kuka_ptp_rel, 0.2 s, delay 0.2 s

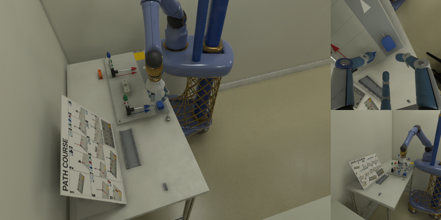R joints -57 37 28 102 -23 47 -40, 156 455 101, 0 -1 -100, -72 70 -1, 57, tips 0 -42 147, 29 17 147, -29 17 147. Torso joints 562. Base. Camera 78 1161 868, 3 -64 -77, -100 -4 -1

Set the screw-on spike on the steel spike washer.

PTP_REL {A1 -2.08, A2 3.40, A3 1.58, A4 -3.47, A5 -2.64, A6 1.33, A7 -6.14}
GRIP(37.2)
SET_thumb({thumb_x 0.0, thumb_y 3.7, thumb_z -0.6})
SET_index({index_x -3.9, index_y -2.1, index_z -1.5})
SET_middle({middle_x 4.7, middle_y -2.9, middle_z -2.0})
